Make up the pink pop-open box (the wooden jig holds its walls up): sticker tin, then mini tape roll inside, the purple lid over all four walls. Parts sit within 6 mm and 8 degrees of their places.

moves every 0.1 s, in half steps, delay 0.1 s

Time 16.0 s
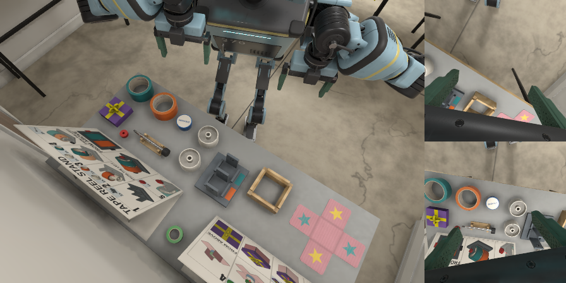C566 R480635374500600500598500478110e420616406 L564655360500600500598500478110e632635359

hold
B501501499
B503504497
B505509494
B508513491
B511517487
B513521484
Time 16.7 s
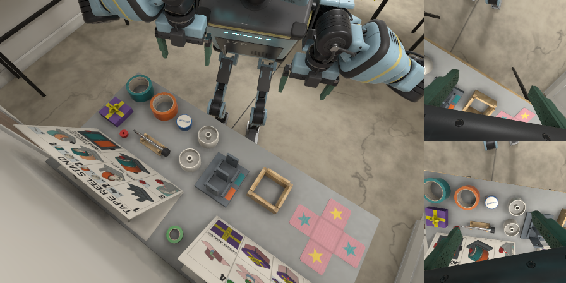C566 R481635372500600500597500476110e422616405 L565655357500600500597500477110e633635354

B515524482
B517527480
B519530478
B521532476
B522534474
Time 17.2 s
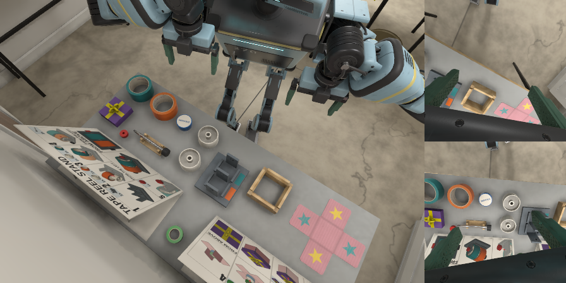C566 R486635365500600500595500469110e429616402 L568655344500600500595500470110e636635336

B523536473
B524537473
B524537472
B524537472
B524537472
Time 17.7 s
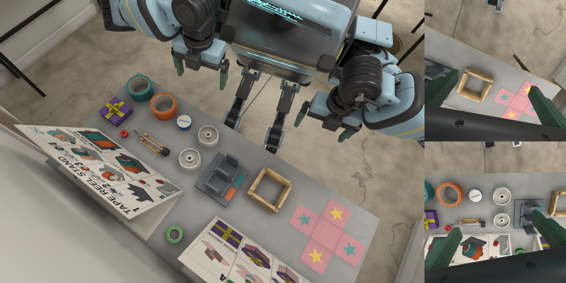C566 R492635354500600500592500460110e439616396 L572655324500600500592500460110e638635310

B524537473
B523535474
B521533475
B520531477
B518528479
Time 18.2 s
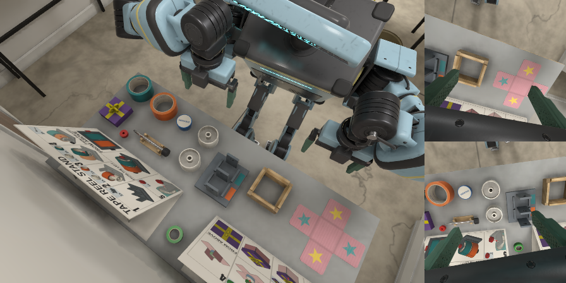C566 R497635342500600500587500451110e448616390 L573655304500600500587500451110e638635284

B516525481
B514522484
B512518487
B509514489
B506510492
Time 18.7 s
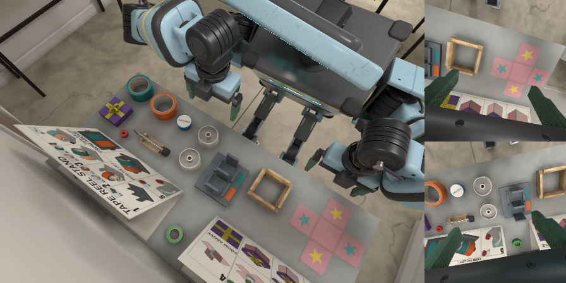C566 R499635333500600500584500445110e454616384 L573655291500600500584500445110e636635266

B503506495
hold
hold
hold
hold
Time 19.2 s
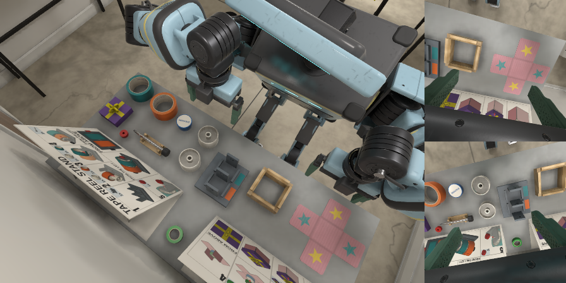C566 R500635332500600500583500444110e455616384 L572655289500600500583500444110e635635262

hold
R497508503500510500466 L511512496500500500487e522498503
R492518510500522500500 L522528493e543494507
R486528517500536500500 L542548485e577500513
R481534520500546500500 L558564476500502500500e600508520
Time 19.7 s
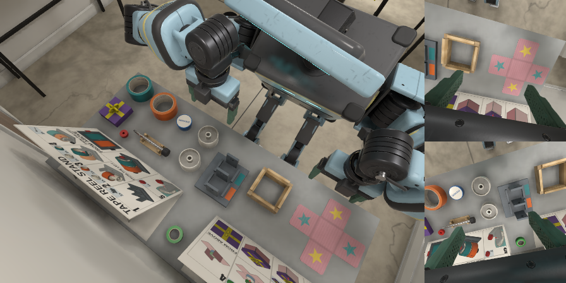C566 R498638334500600500576500435086e453618387 L575659288500600500583499444097e645635264

R479538522500550500500 L570574472e601526524
R479540520500552500500 L572574471
R479542520500552500500 L571574475500502500500
R481540522500550500500 L568572478
R481538522500550500500 L550552484
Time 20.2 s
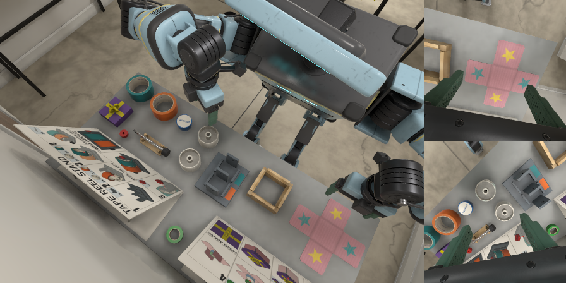C566 R493647339500600500541500409076e449621395 L592677281500600500582500443097e666643270

R481538522500552500500e488512538 L531528490500500500500
R481540522500552500500e490512539 L511512494
R480540524500550500500e490516537
R481540522500550500500e490516539
R478538524500550500500
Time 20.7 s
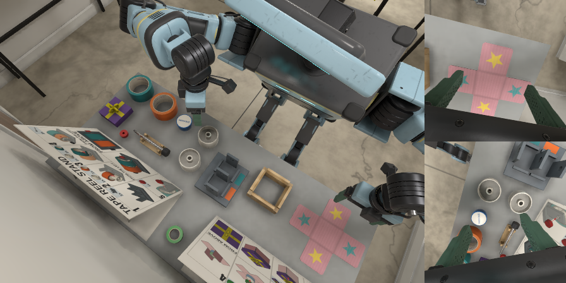C566 R487659346500600500490500401076e445626407 L600685278500600500582500442097e675648275

R478538524500552500500
R478540526500552500500
R478542526500550500500
R480542526500550500500
R482544525500552498500
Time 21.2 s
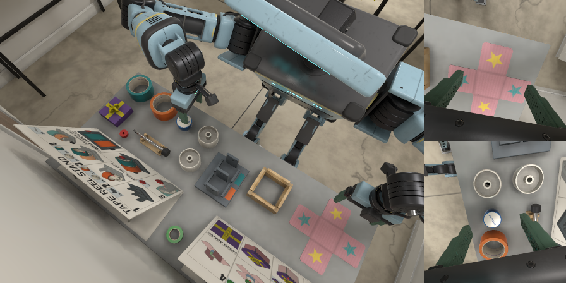C566 R482669352500600500448500414076e443631416 L600685278500600500582500442097e675648275

R482546525500550500500e497522540
R478552528500548500500e501522543
R475558529500546500500
R475568531500538500500
R477572530500526500500
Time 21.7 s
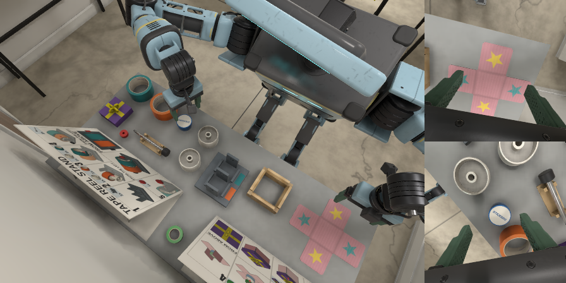C566 R477683359500600500415500447076e442638427 L600685278500600500582500442097e675647275

R483558523500514500500
R489538512
R495518505
R498506502
hold
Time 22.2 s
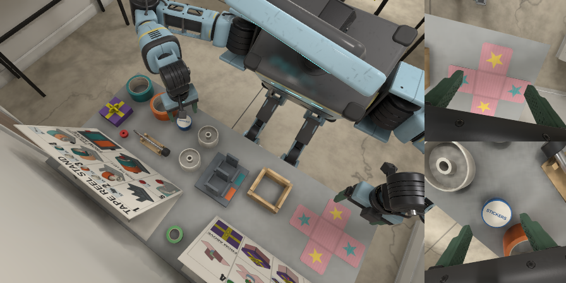C566 R472696364500600500409500458076e443645435 L600685278500600500582500442097e675647275

hold
L500516500500500500497
L498534500
L496558499500500500507
L494576499
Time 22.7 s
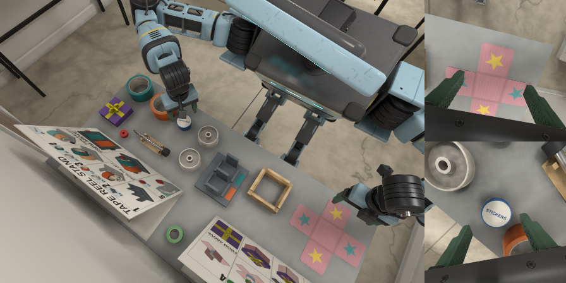C566 R472696364500600500409500458076e443645435 L599692278500600500582500442094e675650275

L498588502
L499584504
L502564502
L502542502
L500528500
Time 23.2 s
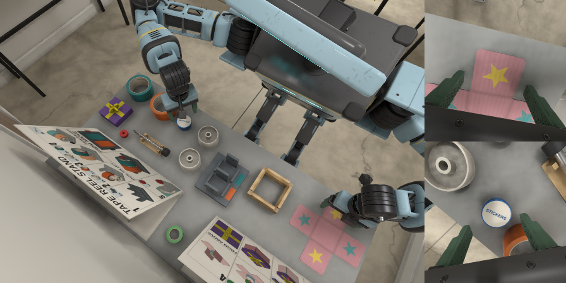C566 R472696364500600500409500458076e443645435 L599710279500600500582500442094e676655276

L498520500
L498512500
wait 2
L500504500
L500502498
hold
L500502498500500500477
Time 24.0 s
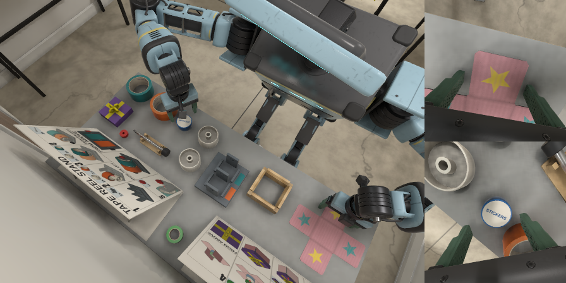C566 R472696364500600500409500458076e443645435 L599713279500600500582500442094e676656276

hold
hold
hold
L500500500e498494500
L500490502500500500493e502488498
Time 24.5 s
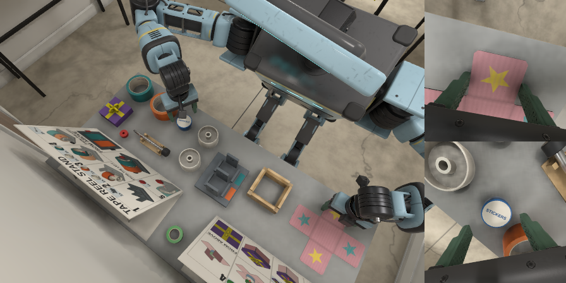C566 R472696364500600500409500458076e443645435 L599713279500600500582500442076e676656276

Re502494498 L499474504500500500504
L496446507
L487428514
L467434528
L446450543
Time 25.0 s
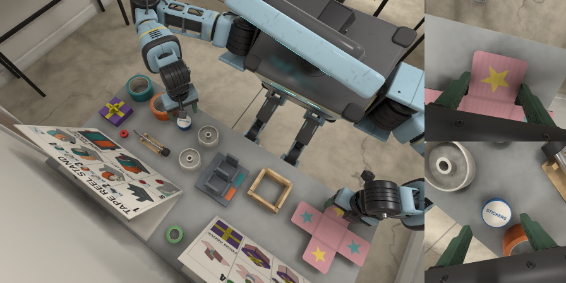C566 R473696364500600500409500458076e443644436 L598703280500600500582500443076e675652275

L431472555
L421488563
L418498568
L415500570
L417498570e371484482
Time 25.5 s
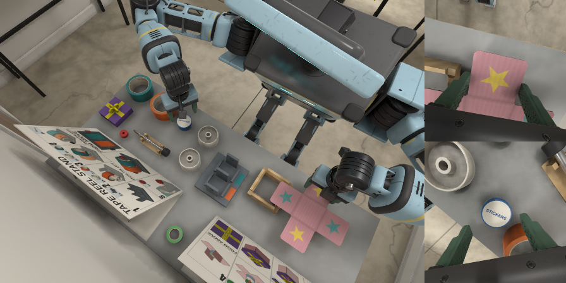C566 R472696364500600500409500458076e443644435 L579695295501600500582499443076e649648263

L422498567e379486492
L434502557e398494500
L447508546e419500505
L460510532e443498506
L473512521
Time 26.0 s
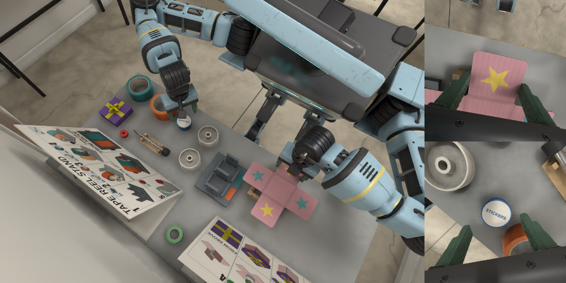C566 R472696364500600500409500458076e443644435 L560696312501600500582499443076e618646261

L488508510
hold
L500500500
hold
hold
L498506498
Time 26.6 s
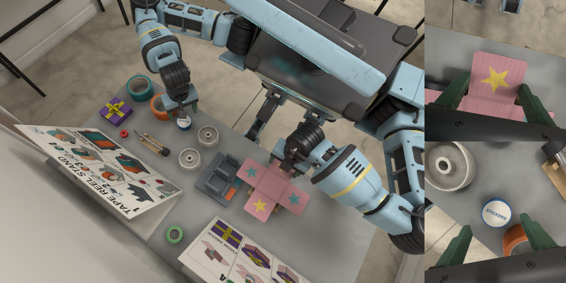C566 R472696364500600500409500458076e443644436 L557697314500600500582500443076e613646262

L499514496
L499518494
L499516494
L499514496
L500512500500500500518
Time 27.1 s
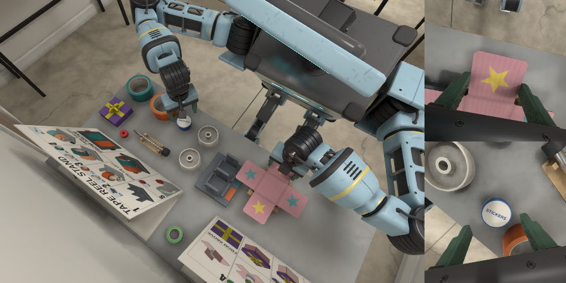C566 R472696364500600500409500458076e443644436 L556701313500600500582500442076e613648262

L500508500
hold
hold
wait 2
R498516498 L500484500
R497532495 L500466500
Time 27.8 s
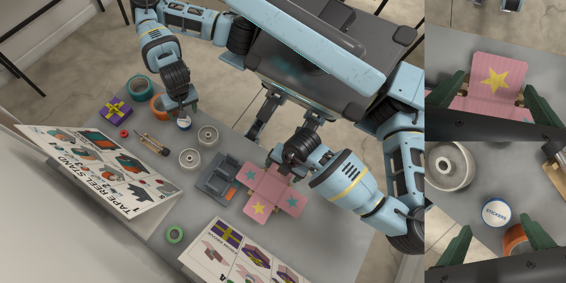C566 R472696364500600500409500458076e443644436 L556702313500600500582500442094e614650262

R497546497 L501438496
R496552499 L506416489
R498544500 L534420475
R500528500500500500475 L564440459
R500512498 L587464449
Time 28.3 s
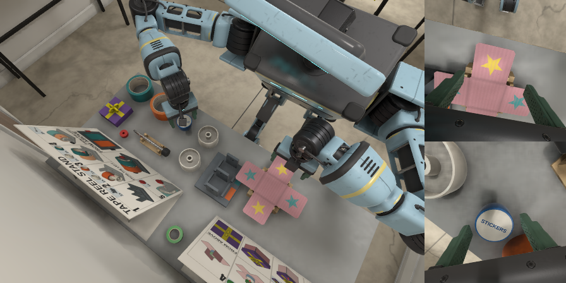C566 R471708364501600500409501458076e443648435 L561684309500600500582500442094e624640261

R500504498 L598482446e632504506
L601490442e642512517
L597490439e635516529
L588490442e621516537
L579490448
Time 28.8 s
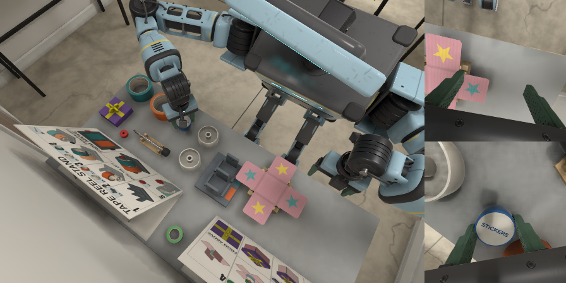C566 R472709364501600500409501458058e443648435 L584680295500600500582500442094e653642265

R500500500500500500490 L560494462
L538496476
L519498488
hold
hold
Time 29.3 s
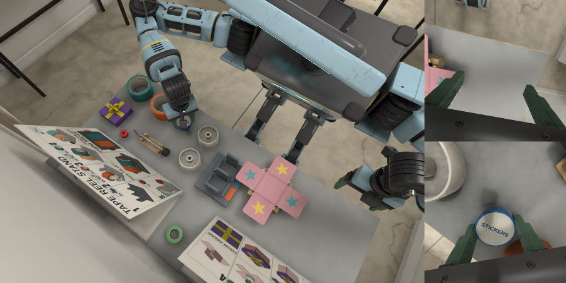C566 R472709364501600500409501458058e443648435 L599678287500600500582500442094e671645273

hold
hold
hold
R500488500
R500470500
R500442498
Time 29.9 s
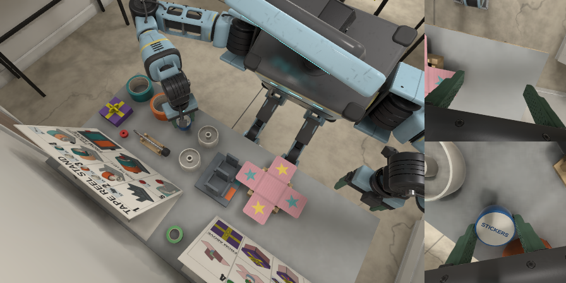C566 R472706364501600500409501458058e443647435 L598678287500600500582500442094e671645273

R502420492500502500500
R512408484500508500500
R527410477500518500500
R547432463502532500500
R561460448502544500500e498448414
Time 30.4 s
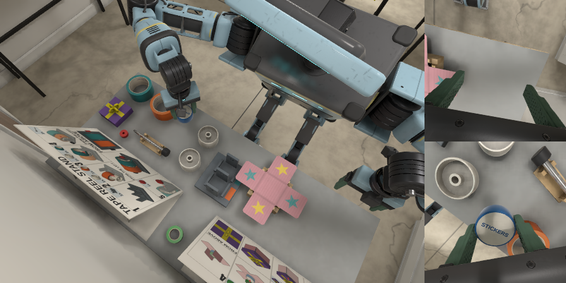C566 R477684358500600500404500471058e442639426 L598678287500600500582500442094e671645273

R567486439500550500500
R569498439498552500500
R568502441498552500500
R568500441500550500500
R570500440500550500500e531464404
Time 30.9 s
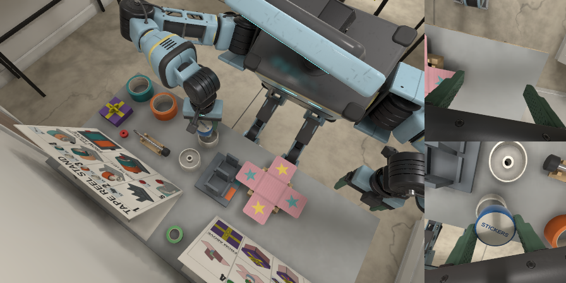C566 R494683344500600500401500513058e444630405 L598678287500600500582500442094e671645273

R573502438500552500500e537464408
R572500440498552500500e544468411
R572496442498550500500e547472418
R570498444498550500500e552474423
R568500443500552498500e555478428
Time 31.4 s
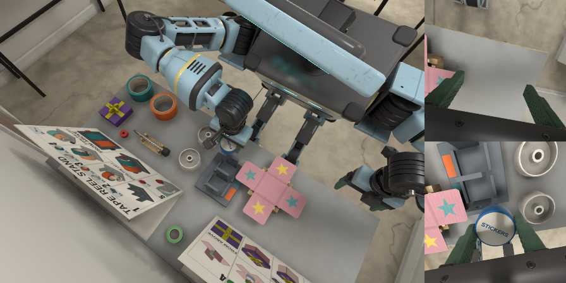C566 R516682326500600500421500561058e458620376 L598678287500600500582500442094e671645273

R566500441500552500500
R569500439498550500500
R570500440498550500500
R569502439498550500500
R563510444500544500500
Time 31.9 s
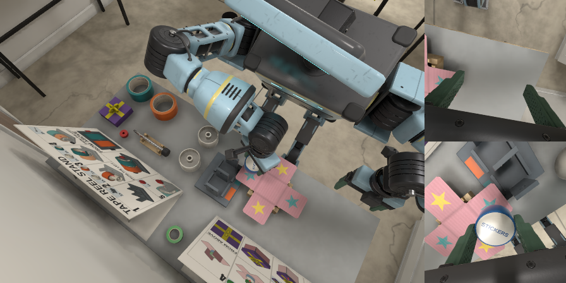C566 R534683309500600500458500591058e475616358 L598678287500600500582500442094e671645273

R555520453500534500500
R545534463498524500500
R533542472498514500500
R522540482500506500500
R512532490
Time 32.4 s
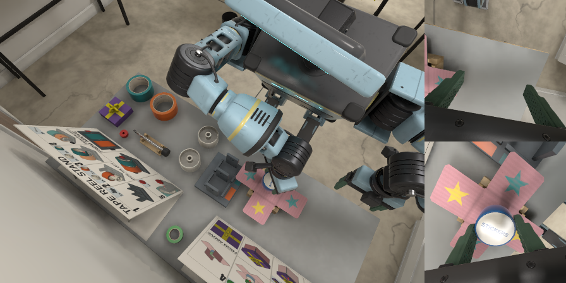C566 R545690300500600500477500597058e486618349 L598678287500600500582500442094e671645273

R505518495
hold
hold
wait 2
R498506498
R497514495
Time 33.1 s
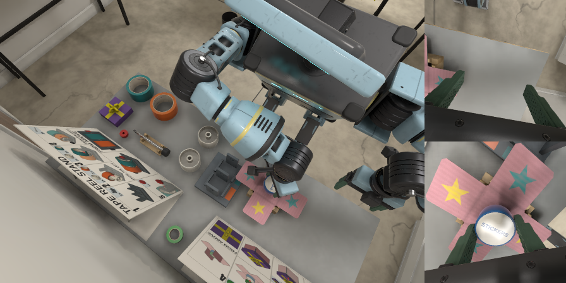C566 R546694299500600500478500597058e488621346 L598678287500600500582500442094e671645273

R498518498
R498514498498502500515
R500508500
R500502500500500500500
hold
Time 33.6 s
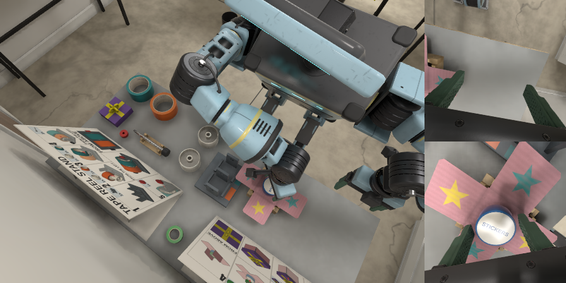C566 R546697299500600500478500598073e488623346 L598678287500600500582500442094e671645273

hold
hold
R500486500
R498468500
R493444496500506500500e501468515
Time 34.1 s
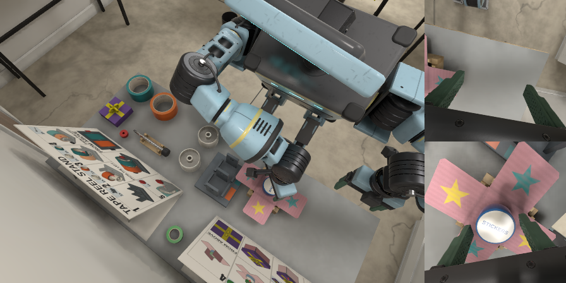C566 R546695299500600500478500598073e488622346 L598678286500600500582500442094e671645273

R483430494500516500537
R460442487500532500500
R440468483500544500500
R428488482500550500500
R426496482500552500500
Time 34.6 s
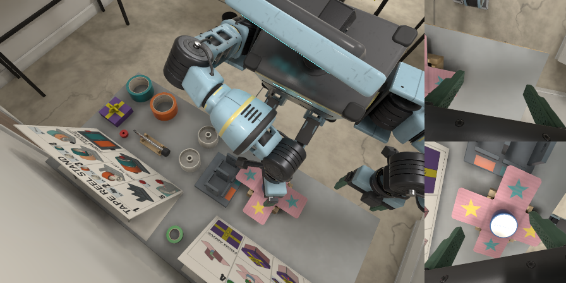C566 R536682296500600500504500600109e485615351 L598678287500600500582500442094e671645273

R426496482500552500500
R426496482500552500500
R427500480500552500500
R427502478500550500500
R427500480500550500500
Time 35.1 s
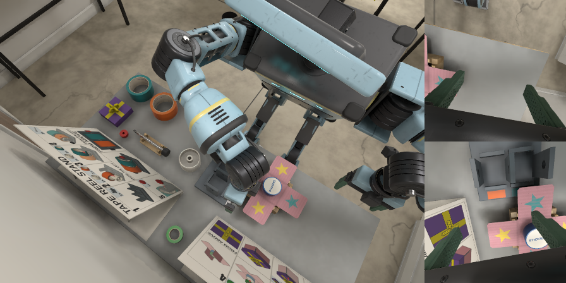C566 R516682290500600500551500586110e478615356 L598678287500600500582500442094e671645273

R426500482500552500500
R423506479500552500500
R421514477500548502500
R424524473502542502500
R431532471500532500500
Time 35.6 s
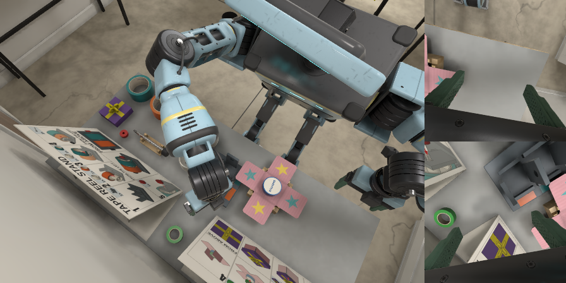C566 R495683284500600500585500553110e473617358 L598678287500600500582500442094e671645273

R439540468500520500500
R450544469500510502500
R465540474500504502500
R479528483
R490514492
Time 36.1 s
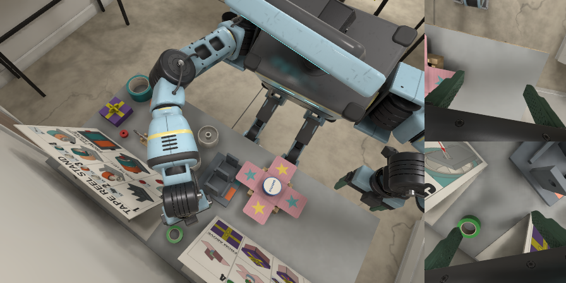C566 R481694276500600500591500541110e474628353 L598678286500600500582500442094e671645273

hold
hold
hold
R492508490
R484518478500502500500
R477528464500506500500
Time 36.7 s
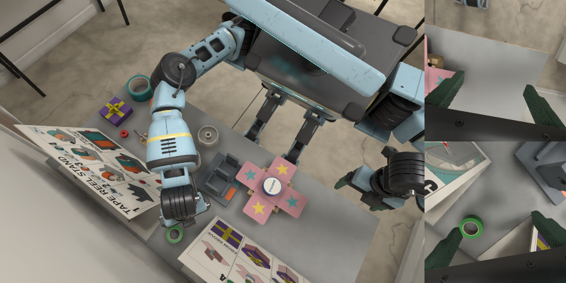C566 R480695275500600500591500541110e474629352 L598678287500600500582500442094e671645273

R472534457500506500500
R479538465500504500500
R488540479
R494538490
R496534499
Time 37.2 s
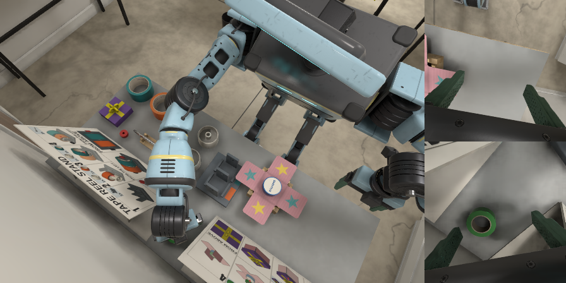C566 R475706267500600501593500537110e482643343 L598678286500600500582500442094e671645273

R500528502
R502522502
R502512500
hold
hold
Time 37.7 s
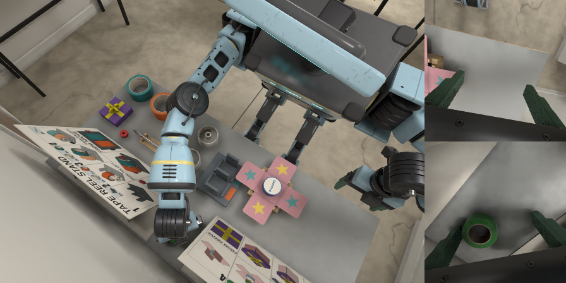C566 R474711267500600500593500538110e482645343 L598678287500600500582500442094e671645273

R500500500500500500460
R500500500500500500460
R500500500500500500460
R500500500500500500460
R500500500500500500469
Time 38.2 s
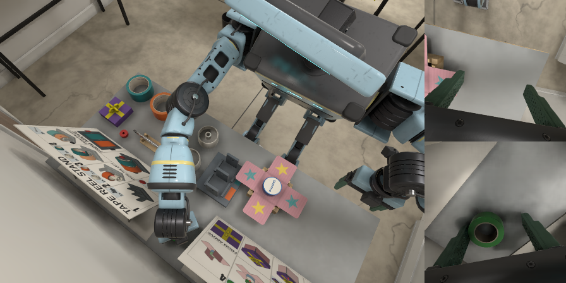C566 R474711267500600500593500537073e482645343 L598678287500600500582500442094e671645273

hold
hold
hold
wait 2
R505486505
R512470513
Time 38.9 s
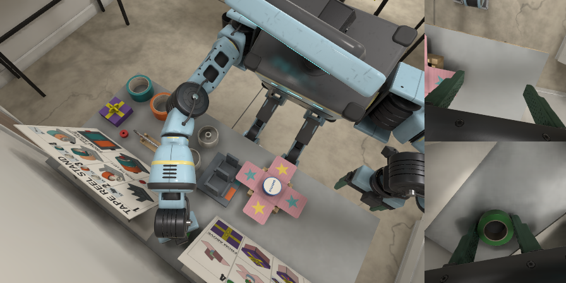C566 R475711267500600500593500538051e482645343 L598678287500600500582500442094e671645273

R519448525
R526434539e469430538
R531422546e473424541
R536420549e478428544
R543426548500492498500e485434542
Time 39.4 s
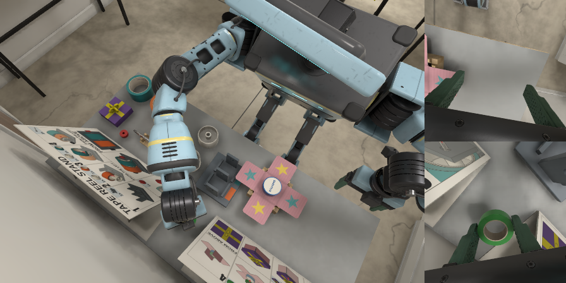C566 R481695276499600500593501537051e475630351 L598678287500600500582500442094e671645273

R549434548500482498500
R564448543502470500500
R578462537502458500500
R582480528500450498500
R579494521500446498500
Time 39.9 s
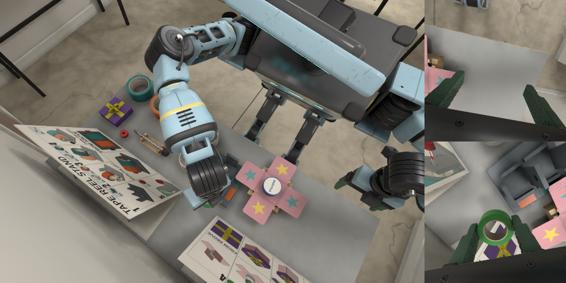C566 R498681287499600500580501560051e473615360 L599678287500600500582500442094e671645273

R576504519500446500500
R574506518500448500500
R574506516500448500500
R572506516500446500500
R570504515500446498500
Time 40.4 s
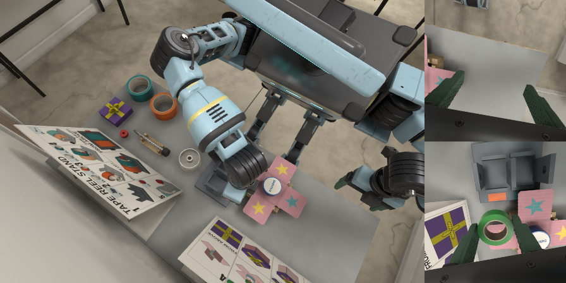C566 R518681292500600499540501591051e477614357 L598678287500600500582500442094e671645273

R570502515500448498500
R572502516500448500500
R574506516500450500500
R568518517500460500500
R558530515500472500500
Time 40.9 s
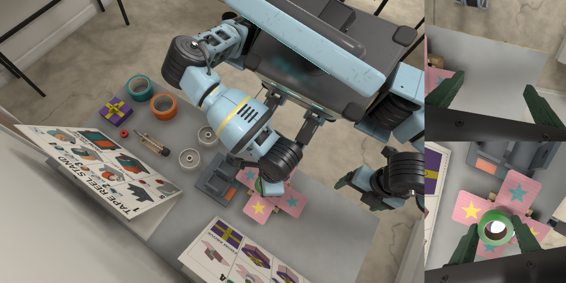C566 R538683297500600500493500600051e483616352 L599678287500600500582500442094e671645273

R541532511500484500500
R525526509
R511516506
hold
hold
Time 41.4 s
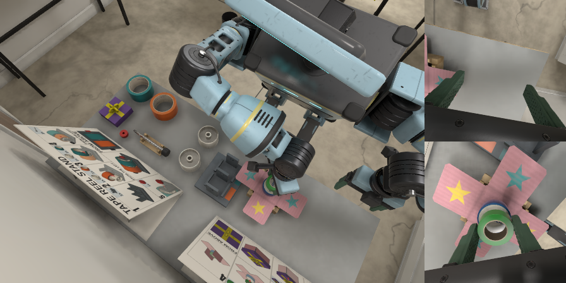C566 R546689299500600500483500599051e488618348 L598678287500600500582500442094e671645273

hold
R498502498
R498506498
R498512498
R498512498
R498512498
